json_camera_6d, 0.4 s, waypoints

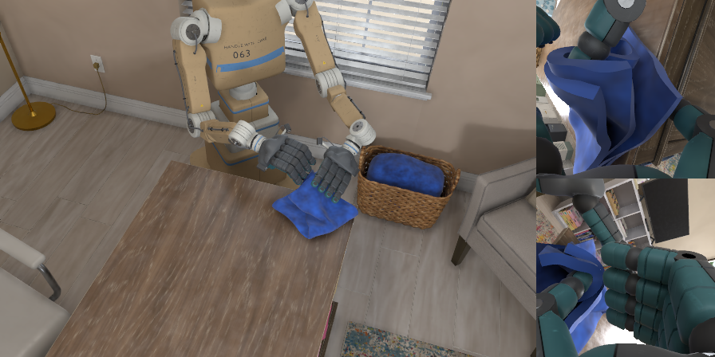R 131 -24 1694, 83 49 -27, -7 -38 -92, 16, tips 0 -56 180, 43 -14 162, 14 -14 162, -14 -14 162, -43 -14 162. L 172 47 1786, -61 79 -7, -9 1 100, 150, tips 0 55 180, 43 -121 168, 14 -121 168, -14 -121 168, -43 -121 168. Camera 2145, 0 -68 -73
{"right": {"position": [0.131, -0.024, 1.694], "rotation": [0.551, -0.786, 0.282, -0.072, -0.381, -0.922], "gripper": 0.016, "thumb": [0.000, -0.056, 0.180], "index": [0.043, -0.014, 0.162], "middle": [0.014, -0.014, 0.162], "ring": [-0.014, -0.014, 0.162], "little": [-0.043, -0.014, 0.162]}, "left": {"position": [0.172, 0.047, 1.786], "rotation": [-0.786, -0.614, -0.068, -0.094, 0.011, 0.995], "gripper": 0.150, "thumb": [0.000, 0.055, 0.180], "index": [0.043, -0.121, 0.168], "middle": [0.014, -0.121, 0.168], "ring": [-0.014, -0.121, 0.168], "little": [-0.043, -0.121, 0.168]}}

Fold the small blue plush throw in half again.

{"right": {"position": [0.131, -0.024, 1.694], "rotation": [0.550, -0.786, 0.281, -0.072, -0.380, -0.922], "gripper": 0.016, "thumb": [0.000, -0.056, 0.180], "index": [0.043, -0.014, 0.162], "middle": [0.014, -0.014, 0.162], "ring": [-0.014, -0.014, 0.162], "little": [-0.043, -0.014, 0.162]}, "left": {"position": [0.171, 0.030, 1.766], "rotation": [-0.783, -0.620, -0.053, -0.072, 0.006, 0.997], "gripper": 0.150, "thumb": [0.000, 0.056, 0.180], "index": [0.043, -0.121, 0.168], "middle": [0.014, -0.121, 0.168], "ring": [-0.014, -0.121, 0.168], "little": [-0.043, -0.121, 0.168]}}
